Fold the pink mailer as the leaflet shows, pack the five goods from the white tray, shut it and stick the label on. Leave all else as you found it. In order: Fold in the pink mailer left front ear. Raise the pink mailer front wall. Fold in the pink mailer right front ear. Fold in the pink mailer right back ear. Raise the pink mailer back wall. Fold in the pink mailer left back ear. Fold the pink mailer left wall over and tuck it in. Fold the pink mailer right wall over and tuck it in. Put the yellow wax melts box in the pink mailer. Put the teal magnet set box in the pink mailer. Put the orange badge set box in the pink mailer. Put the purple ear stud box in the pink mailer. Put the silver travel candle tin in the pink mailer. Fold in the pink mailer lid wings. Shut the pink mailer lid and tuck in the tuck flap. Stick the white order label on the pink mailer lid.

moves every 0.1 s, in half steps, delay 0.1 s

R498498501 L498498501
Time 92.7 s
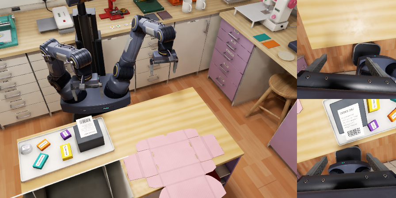C547 R438722457500600500402500481110e388691510 L528720503500600500402500481110e497687569

R498496501 L498496501
R496490502e500490500 L498488501e500490500
R497478503e498478501 L497478503e500478500
R497466503e498466501 L497466503e499466503
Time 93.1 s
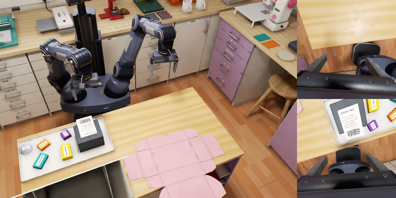C547 R438720457500600501402500481110e388690510 L528718502500600500402500481110e498687569

R498458501e500460500 L498458501e500460500
R498450501e502456499 L498448501e501454497
R498444501e506458498 L498442501e502456495
R498448501e504458498 L497448503e501456497
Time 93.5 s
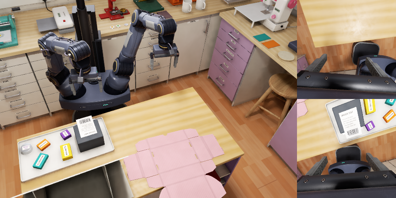C547 R438711457500600501402500481110e388682510 L528709503500600500402500481110e498679569

R498450501e502456499 L496450502e499454498
R497456503e500456500 L496454502e500456500
R496454502e500458500 L498454501e501458497
R498456501e499458498 L498456501e500458500
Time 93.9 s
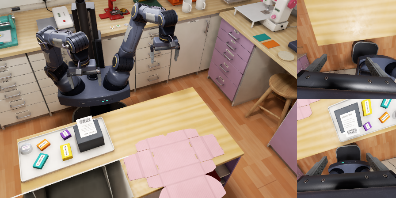C547 R438701457500600501402500481110e388673510 L528699502500600500402500481110e498670569

R498456501e499458498 L499456503e500456500
R499458503e498456501 L497458503e501456502
R497456503e498454501 L497454503e500456500
R497454503e500456500 L496454502e500456500
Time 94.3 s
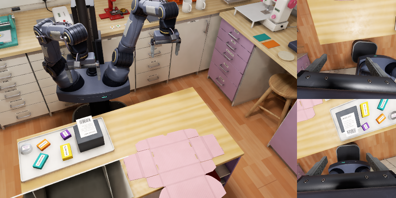C547 R438692457500600501402500481110e388664509 L528690503500600500402500481110e498660569

R498452501e502456499 L498452501e499456498
R498454501e502456499 L498454501e499456498
R496458502e500456500 L498456501e500456500
R496454502e500456500 L496454502e500456500
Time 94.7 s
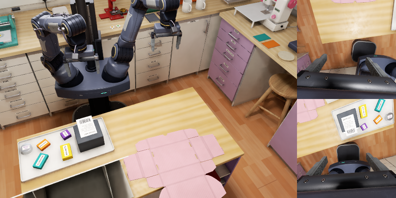C547 R438683457500600501402500481110e389655509 L528681503500600500402500481110e498651569

R496456502e500456500 L496456502e500456500
R498454501e500456500 L497454503e500456500
R499456503e500456500 L497456503e500456500
R499456503e500456500 L497454503e500456500
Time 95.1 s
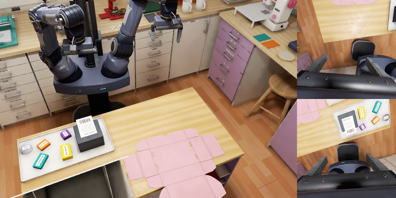C547 R438674457500600501402500481110e388646510 L528671502500600500402500481110e498642569

R496460502e496454502 L498458501e500456500
R496468502e493454503 L498468501e499456503
R496476502e494468502 L496478502e499468503
L497488503
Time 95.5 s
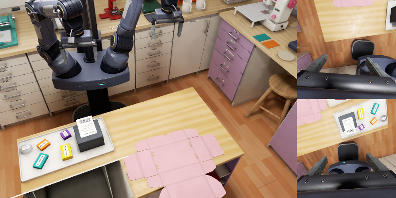C547 R438666457500600501402500481110e388636510 L528664502500600500402500481110e498633569

hold
hold
hold
hold
B502505504
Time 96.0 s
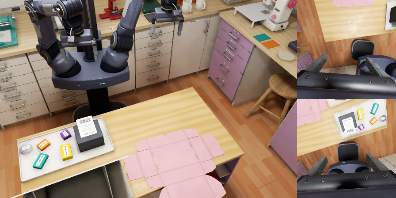C547 R438666457500600501402500481110e388635510 L528663503500600500402500481110e497631569

B507517513
B512531523
B517543531
B520553538
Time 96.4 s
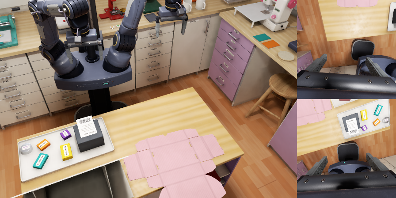C547 R447665457500600501402501478110e396635508 L536663505500600500402500478110e504631571

B521557542
B521557543
B520553539
B517545534
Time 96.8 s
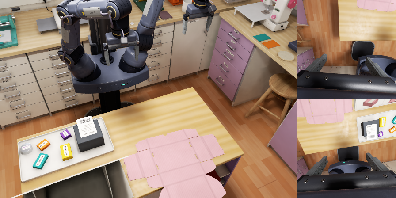C547 R486666457500600501406500467110e427635502 L568664516500600500406500467110e527631577

B513534526
B508521516
hold
hold
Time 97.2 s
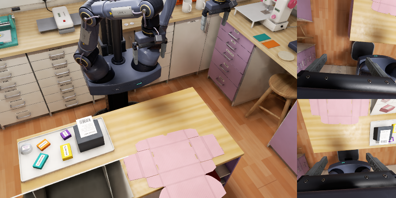C547 R510666460499600500409500460110e447634500 L587663525499600500409499460110e541631583

hold
hold
hold
hold
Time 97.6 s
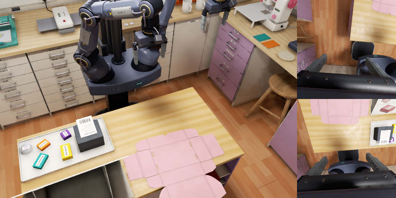C547 R509665460500600501409500460110e448635500 L587663525500600500409500460110e542631583

hold
R507526482498486494490 L480528469499516498500
R518556462495472489480 L466558436499534498495
R522572449494464485500 L458574418499542498500
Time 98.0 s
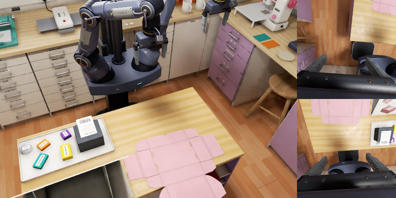C547 R510667459501600500410501456110e448635500 L586665523500600500407500463110e542631583

R522570449493464483470 L456572419499542498500
R522568451493464483500 L455572421499544498504
R523566453493464483483 L458570422497542499504
R525568452493464483500 L459572420497542499500
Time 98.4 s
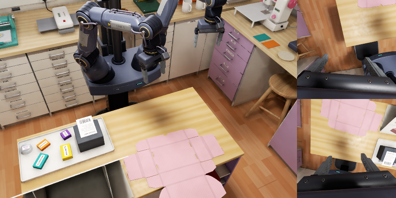C547 R515682449512599497424507435080e445636495 L578681506501600500400501493104e545631577

R525568452493464483490 L459572420497542497500
R523568453492464486500 L458570422498542496500
R524568455492464486490 L457572421499542498495
R524568455494464485500 L459570420497542499500
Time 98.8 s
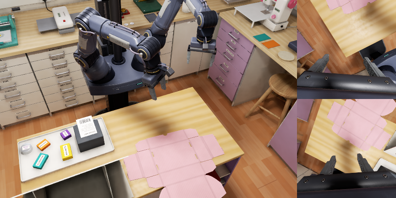C547 R521697438523597497445511417060e445639488 L570696489502600499403503523099e549633566

R522566456493464483490 L459570422497542499500
R522568456493464483500 L458570422497542497500
R524568455493466483490 L457572421497542497494
R524568455494466485500 L459572420497542499500
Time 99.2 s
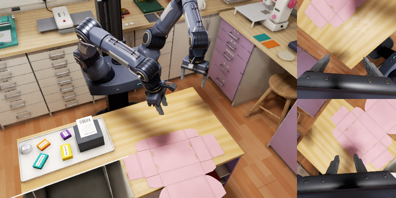C547 R526711429534594500469511405040e446646478 L561711473503600497414504551094e553636551

R524566455494464485490 L459572420499542498500
R522566456494464485500 L459570422498542496500
R522568456493464483490 L457572421497542497492
R522568456491464484500 L459572420497542499500
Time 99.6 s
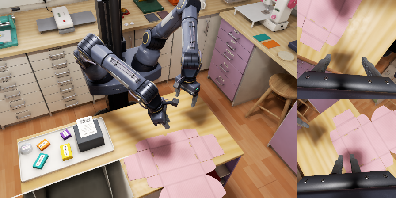C547 R532725419543590506495509401020e449658467 L553727456503600496434505575088e555644533

R525566457492464486490 L461572421497542499500
R525566457494464485500 L459572422499542498500
R522564460494468485500 L462568427497538499500
R511540476496480491500 L476542454497524499500
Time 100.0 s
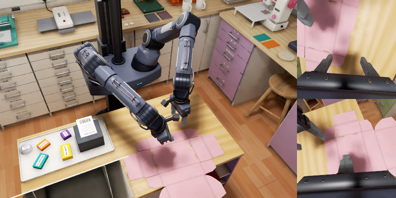C547 R537740409550586514522503403000e453676457 L545742439502600495459506591080e553656515

hold
R500496504
hold
hold
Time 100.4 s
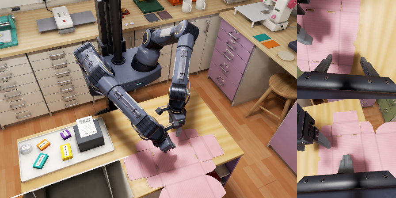C547 R538745406552584517531501405000e456685454 L541748433502600493469507595080e552662510

hold
R497498503
L499496503
hold
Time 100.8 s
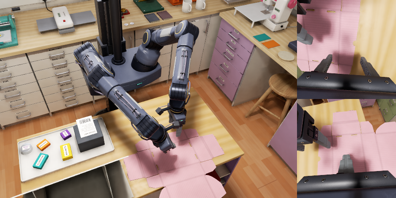C547 R538745406552584517531501405000e456685454 L542748433502600493469507595080e552662510

R499498503
hold
L501498502
R499516503 L503514501
R503546501499500498500 L504540498
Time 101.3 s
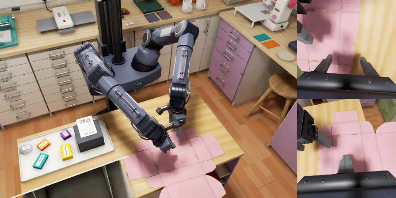C547 R538745406552584517530500405000e456685454 L542748433502600493469507595080e552661510

R504570498 L503560497
R504574498 L503566497
R504560500 L501554497
R503538501 L500534500499502498500
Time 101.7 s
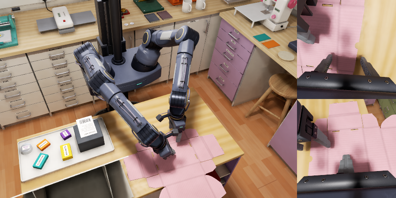C547 R539759405552584517531500405000e457691453 L543760432502600494469507595080e553666506

R501524502498500501500 L500518500
R502518504 L500510500
R501520506 L501506497
L503504492
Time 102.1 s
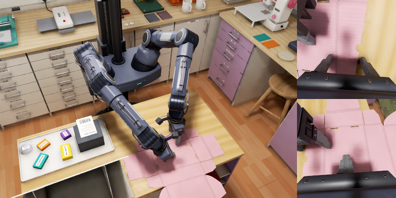C547 R540762405553584516530499405000e458694452 L542764432503600493470507595080e553669504

R500520509 L506500484
R498520512 L510500474
R497520514 L509500474
R496522517 L508498477
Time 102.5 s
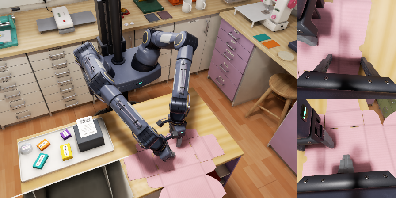C547 R540762405553583515530498405000e458694452 L543764429502600496470505595082e552672502

R497522519
L503492486
L502486484
L502480484493498499500
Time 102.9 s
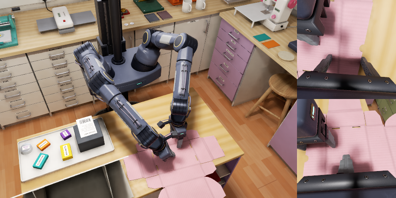C547 R540762405554583514529497404000e457693452 L544764428502600496470504595082e552674501

L502474484
L502468484
L503466481
L502468484
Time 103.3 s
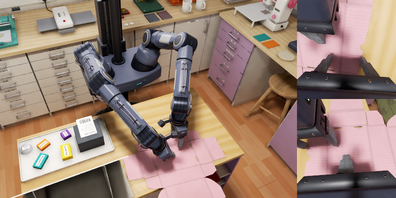C547 R540762405553583514530498404000e457693452 L545759426503600495470506595080e551672502

L497476503
R501520513 L489486531
R501520508 L488504542
R502520506 L490526537
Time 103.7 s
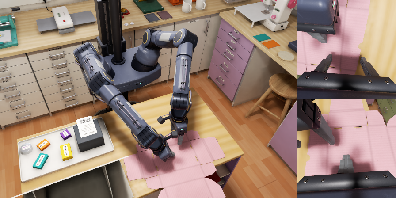C547 R540762405553583515530498405000e457693452 L544756428503600494470507595080e551669504

L494538522
L499538507
L503528492
R502520510 L509514474
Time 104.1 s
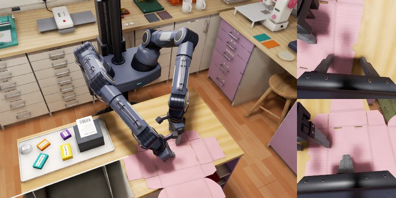C547 R540762405553583516530499405000e458694452 L542763432503600494470507595080e552668505

R500520511 L510494472
L508474477
L505460482
R502520510 L506452480
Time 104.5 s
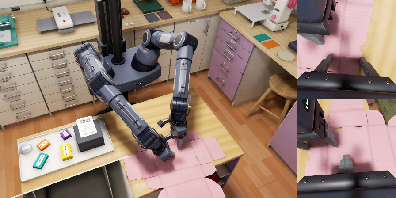C547 R540762405553583516530499405000e457694452 L544761426503600494470507595080e552672502

L507456475500500500492
R503520507 L509464474
L508480477500500500476
R502520506 L507492482
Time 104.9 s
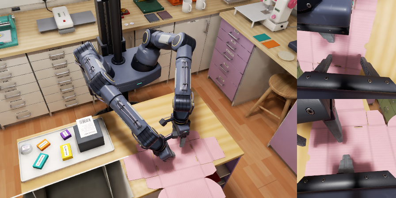C547 R540762405553583516530499405000e458694452 L546752421503600494470507595073e550672501

L505504491500500500472
L506516504
L505528517503500501478
L504536529511500504500
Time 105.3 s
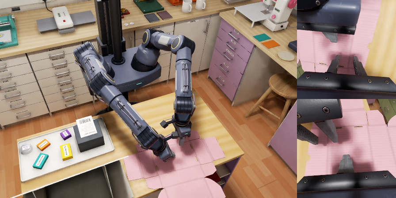C547 R540762405553583516530499405000e458694452 L547754420502600494470506595031e549675499

L501538528512500503492
L498538520
L498528512e511514500
L501516506e511510500
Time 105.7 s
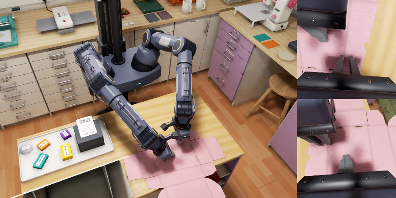C547 R540762405553583516530499405000e458694452 L547762425501600500470500595016e551677499

L501504502
hold
L498498501500500500484
hold
hold
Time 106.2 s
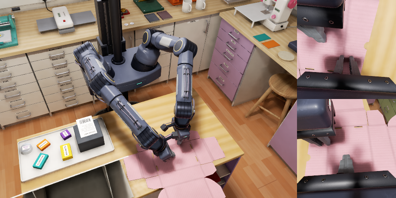C547 R540762405553583516530499405000e458694452 L547763425501600500470500595016e552678499

hold
hold
hold
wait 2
L488486518493504499540
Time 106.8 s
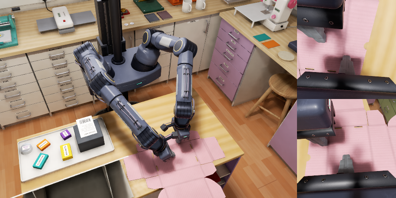C547 R540762405553583516530499405000e458694452 L547763425501600500470500595000e552678499

L478478534486508497540
L482490529488506497540
L494514511496502500540
L500522500500502500540
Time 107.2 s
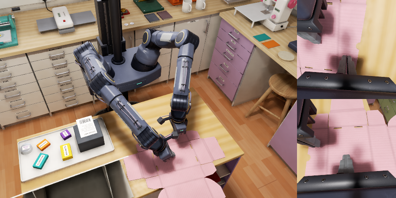C547 R540762405553583516530499405000e458695452 L544761430502600493473507596010e554670504

L501518497500500500540
L502508495500500500540
L502508495503500501527
L501508493
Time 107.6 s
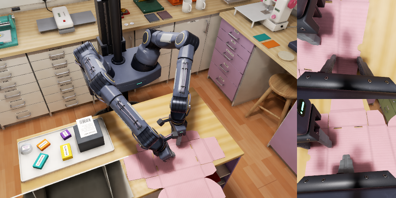C547 R540762405553583516530500405000e458694452 L544763428502600492473508596067e554672503

L502508490
L502506490
hold
hold
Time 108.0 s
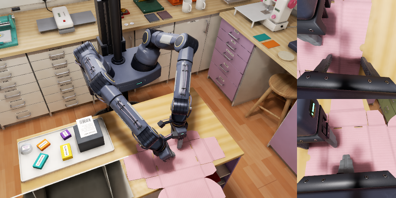C547 R540762405553583516530499405000e458695452 L545763427502600495474505596081e553674501

hold
L502496499
L500490504
L497488512
L495494519
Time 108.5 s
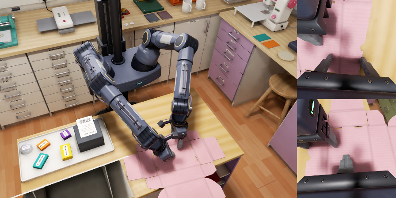C547 R540762405553583516530500405000e458695452 L545763427502600494473506596080e553673502

L497504514
L499510507
L498510501
L500508500
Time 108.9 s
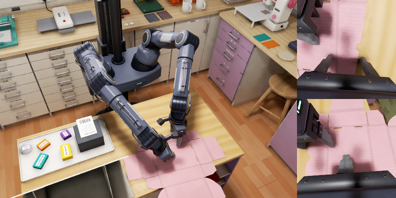C547 R540762405553583516530499405000e458694452 L544763430502600494473507596080e554671503

L503504497
L503502492
L504502485
L507502482
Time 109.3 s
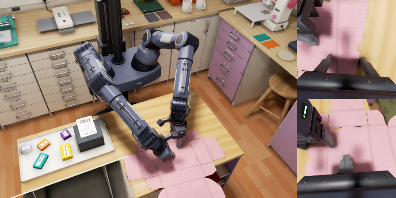C547 R540762405553583516530499405000e458695452 L544764429502600494473506596081e553673503

L505502487
hold
hold
L503496492
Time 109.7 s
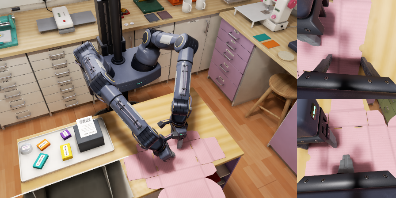C547 R540762405553583516530499405000e458695452 L544764427501600495473505596081e553675501

L503492492
L500486491
L500478491
L502470488
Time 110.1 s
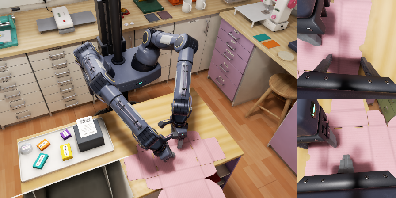C547 R540762405553583516530499405000e458695452 L545763427502600495474505596081e553674501

L501468487
L502472490
L504472489
L504472485
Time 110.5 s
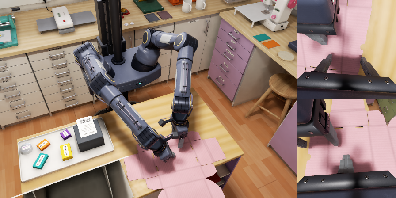C547 R540762405553583516530499405000e458694452 L545758424502600494473506596080e552673502

L504476483500500500496
L505482481
L505486481500500500484
L505492482
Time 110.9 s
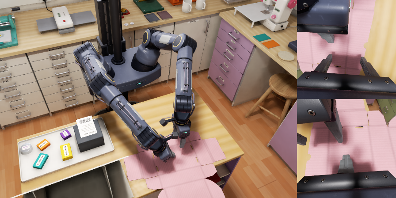C547 R540762405553583516530499405000e458694452 L546753421502600494473506596076e550674500

L504498485
L503500492
hold
hold
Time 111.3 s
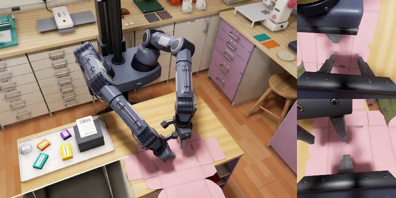C547 R540762405553583516530499405000e458694452 L547752417502600494473506596064e548677498

R502522510 L495504528497502499516
L488512553495502498500
R502524510 L488528562
L488542549
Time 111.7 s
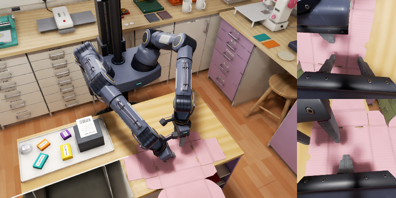C547 R540762405553583516530499405000e458694452 L546753423503600492474508596064e551672502

R502526510 L495546528
R502528510 L500536509
L500528500
R502530510 L501520497
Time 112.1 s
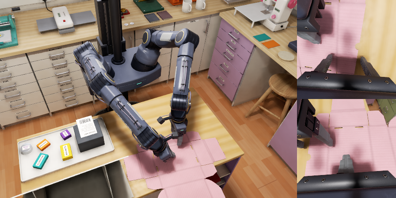C547 R540763405553583516530499405000e458695452 L544762429503600492474509596080e553670504

L502510495
R503532512 L504506489
L505506482
R505534511 L508506477
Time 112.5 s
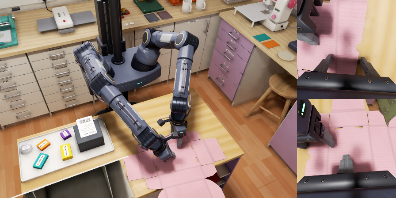C547 R540763405553583515530498405000e458695452 L545764428502600493474508596081e553672503

L506506480
hold
L504504489
hold
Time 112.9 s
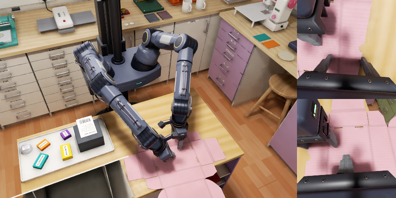C547 R540763405553583515530498405000e458695452 L545764426502600494474506596082e552675501

L505498487
L508464477
L511428465
R499502503500500500514 L496512506500500500500
R498502505500500500505
